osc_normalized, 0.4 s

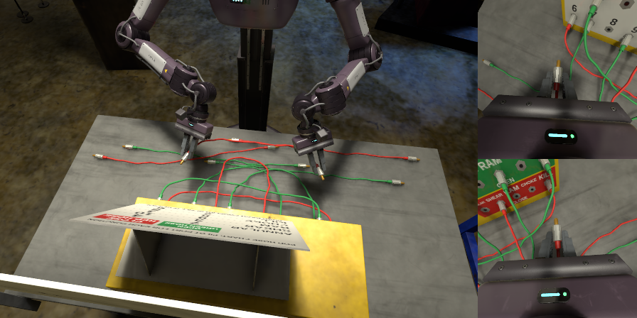R 511 -160 147, 60 -22 -77, -34 -94 0, 16. L 509 269 152, 46 37 -81, 40 -90 -18, 16. Base. Camera 1024 102 956, -54 -9 -84, -15 99 -1

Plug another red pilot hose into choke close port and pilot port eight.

[0.418, 0.028, -0.002, -0.001, -0.001, 0.367, 0.99, 0.445, -0.291, -0.004, 0.082, 0.026, -0.425, 1.00, 0.000, 0.000, 0.000]
